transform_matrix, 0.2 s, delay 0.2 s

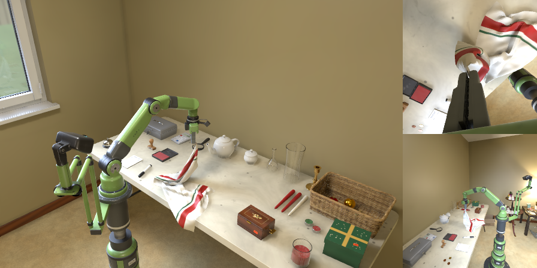R 381 346 253, 0 0 -100, 11 -99 0, 2. Camera 363 -1301 1153, 3 89 -45, 100 -4 0
matrix: 0.994 0.110 0.000 0.381 0.110 -0.994 -0.004 0.346 0.000 0.004 -1.000 0.253; gripper: 0.002

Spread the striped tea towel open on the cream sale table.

matrix: 0.979 -0.205 -0.002 0.388 -0.205 -0.979 -0.005 0.365 -0.001 0.005 -1.000 0.240; gripper: 0.004
